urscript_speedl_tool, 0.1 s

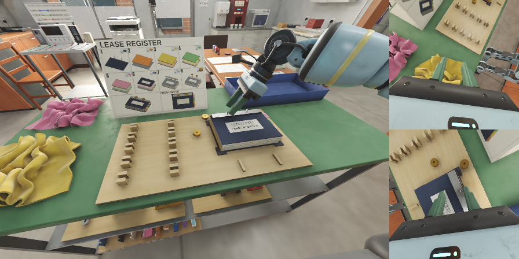R 132 269 391, -48 88 -5, 4 7 100, 44. L -432 142 195, 54 79 28, 46 -1 -89, 36. Base. Head -7 44. Camera 365, 0 70 72, 100 0 0

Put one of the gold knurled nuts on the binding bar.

speedl(in_tool([0.155, -0.122, 0.098, -0.34, -0.74, 0.97]), a=5) # right
rq_move(153) # right
speedl(in_tool([0.000, 0.000, 0.000, 0.00, 0.00, 0.00]), a=5) # left
rq_move(171) # left
set_base([0.000, 0.000, 0.00])
set_head([0.00, 0.00])
